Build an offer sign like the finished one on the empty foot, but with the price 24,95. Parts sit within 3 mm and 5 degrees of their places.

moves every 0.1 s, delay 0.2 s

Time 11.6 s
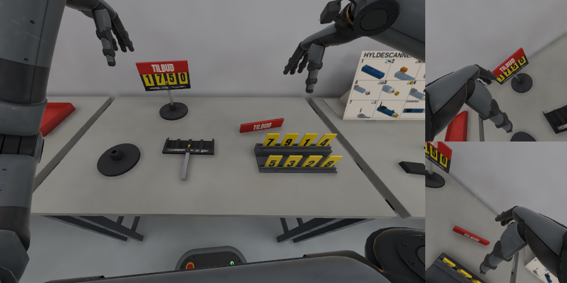C548 R561545353502600502491498600096t517487622i529606624m506607625r482607621e620531265 L437533360498600499507500400096t517513622i529394623m506393625r482393621e399552294

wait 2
Rr501490501
Rr504458495
Rr505436468
Rr504447448
Rr501474453
Rr500496474
Rr500500492
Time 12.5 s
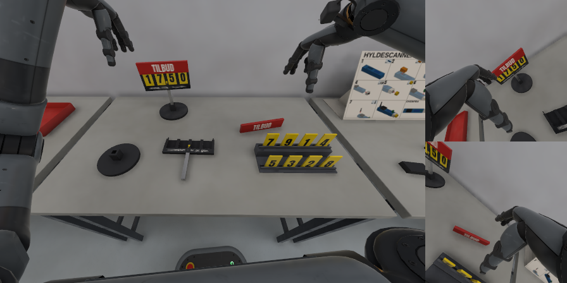C548 R561545353502600502491498600096t517487622i529606624m506607625r487541583e620531265 L437533360498600499507500400096t517513622i529394623m506393625r482393621e399552294

Rr500500497
R498501499500499500500t500506502i499494501m500494500 L498499499
R495502498500498500500t500511502i499489501m500488500 L496499497e494497495
R491503496500495500500t500512502i499489501m500488500e500501500 L492498495e488494490
R486505495500493501500t500511500i499488500m500488500 L487497493e484492486
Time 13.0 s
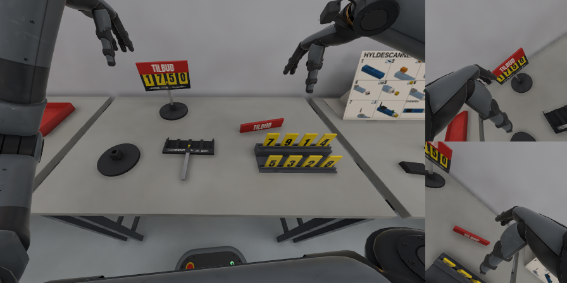C548 R560546353502600502490498600096t517489623i529602624m506604625r487540567e620530265 L436533360498600499507500400096t517513622i529394623m506393625r482393621e398552293

R480507493499490501500t500510500i499488500m500488500 L481496490e481491483
R475508491499487501500t500509500i499489500m500488500 L477496489e479491479
R471510490499486502500t500511500i499489500m500488500 L474498488e478490474
R469511490499485502500t500510500i499488500m500488500e498511513 L472497488e477487470
R469511491499485502500t500509500i499489500m500489500 L471497487e478485467
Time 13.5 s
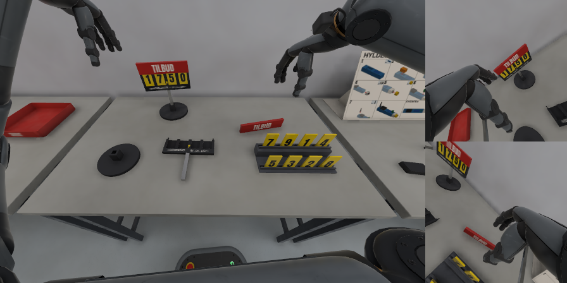C548 R550549349501600501473499596061t517507624i527584625m506584625r487540567e620534268 L427532355498600499507500400096t517513622i529394623m506393625r482393621e387547282

R469510491499485502500t500509500i499495500m500495500e496506513 L472497486e479482463
R469513490499484501500t500499500 L472498486e483484464
R468510490499484502500t500509499i499494499m500494499r500500498 L473495487
R468511491499485502500t500502500i500499500m500498500r500500499 L474495488
R469512493499485502500t500507499i500496499m500497499 L475495490
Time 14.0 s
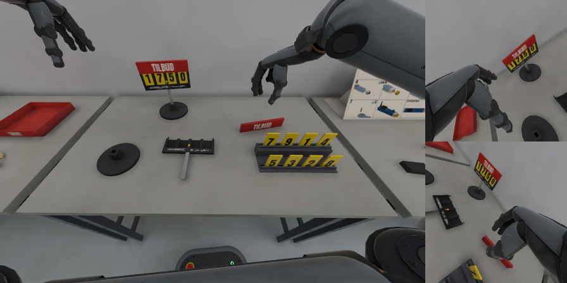C548 R533555343498600499445500584040t517517624i526573625m506574625r487540567e617538277 L411530348498600499507500400096t517513622i529394623m506393625r482393621e377539264

R469512493499485502500t500501500i500502500m500502500r500500501 L475495489e494495481
R469512491499485502500 L474496488
R468513490499484501500 L472496487
R468515492499484501500 L472496486
R469517493499485502500 L473496486
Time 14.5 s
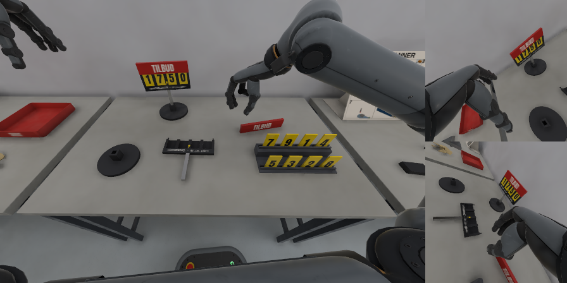C548 R516562338496600496423499564033t517522624i526571624m506572624r487540566e611546288 L397528342498600500507500400096t517513622i529394623m506393625r482393621e374537254

R470520493499485501500 L473497486
R469522493500485501500 L474497485
R468525493500485501500 L473497485
R467527493500485501500 L472497485e499498487
R466528494500485500500 L472496486
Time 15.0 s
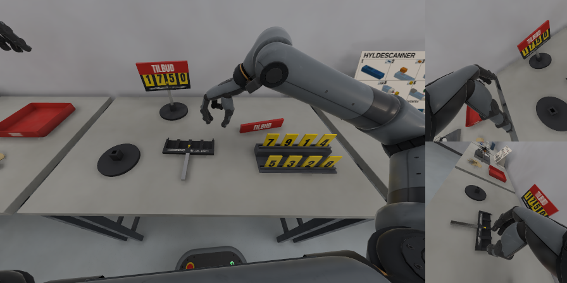C548 R499573334496600493408499539033t517522624i526571624m506572624r487540567e600555300 L382526334498600500507500400096t517513622i529394623m506393625r482393621e373535244

R467528494500485500500 L474496487
R469528494500486501500 L477497489
R473525495501488501500 L480499490
R480518495501491500500 L484499491
R486512496500493500500 L488499493
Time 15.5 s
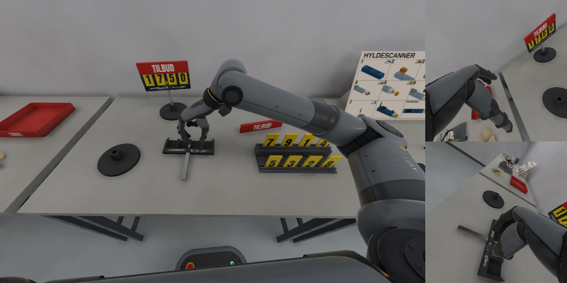C548 R481589331498600492401499512033t517522624i526571624m506572624r487540567e586564308 L368524327499600500507500400096t517513622i529394623m506393625r482393621e372537241

R491509497500496501500 L492498495
R495505498500498501500 L496498498
hold
R500500500
hold
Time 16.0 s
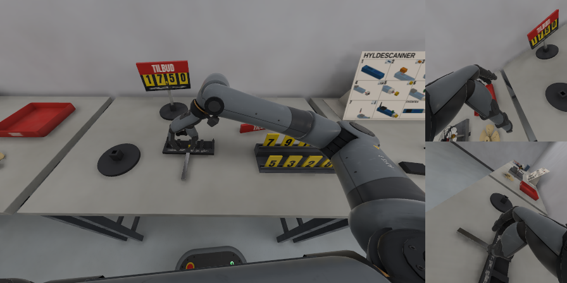C548 R475594329498600492400498502033t517522624i526571624m506572624r487540567e582566309 L363523324499600499507500400096t517513622i529394623m506393625r482393621e372538241

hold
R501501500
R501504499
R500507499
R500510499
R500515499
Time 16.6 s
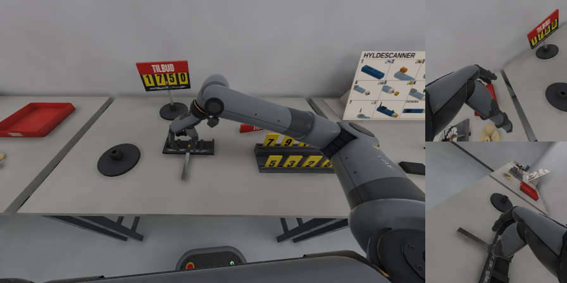C548 R475595329498600492400498502033t517522624i526571624m506572624r487540567e582567309 L363523324498600499507500400096t517513622i529394623m506393625r482393621e372538241

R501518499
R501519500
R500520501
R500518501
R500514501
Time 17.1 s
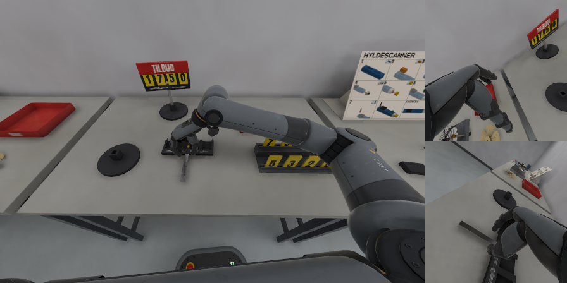C548 R476604329498600492400498502033t517522624i526571624m506572624r487540567e582571307 L363523324498600499507500400096t517513622i529394623m506393625r482393621e372538241

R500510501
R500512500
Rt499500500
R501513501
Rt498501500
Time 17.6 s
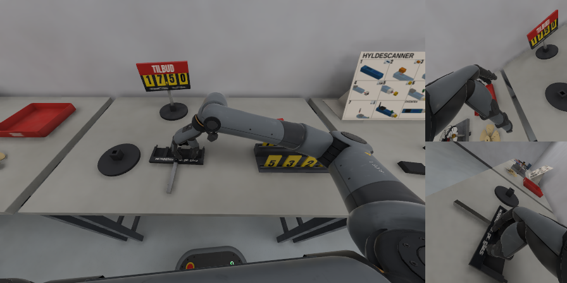C547 R475608330498600493400498502034t518521623i526571624m506572624r487540567e582572308 L363523324498600500507500400096t517513622i529394623m506393625r482393621e372538242

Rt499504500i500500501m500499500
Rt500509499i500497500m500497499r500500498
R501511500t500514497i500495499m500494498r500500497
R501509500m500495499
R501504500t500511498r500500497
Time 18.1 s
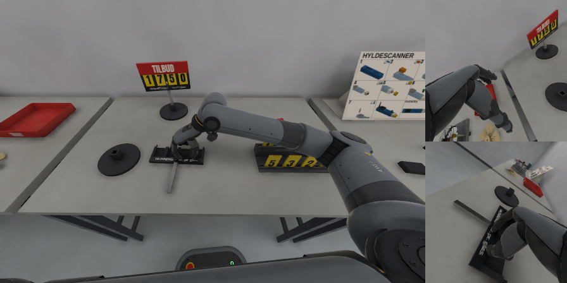C547 R475607330498600493400498502033t518521623i526571624m506570624r487540566e582572308 L363523324498600500507500400096t517513622i529394623m506393625r482393621e372538242

R502499500t500501500i500498500m500501501r500500497
R502491499t499489503i500504502m500505502r500500503
R501484499
R497483496i500504501m500504501e499489504
R493488491
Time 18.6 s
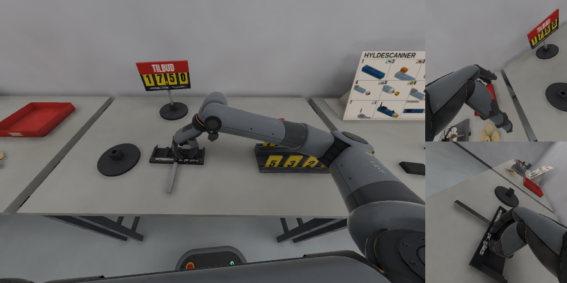C548 R475605329498600492400498502026t517527623i526569625m506569624r487540564e582571307 L363523324498600499507500400096t517513622i529394623m506393625r482393621e372538241

R489493488500501499500
R487499486
R487503485
R488505485
R490504487
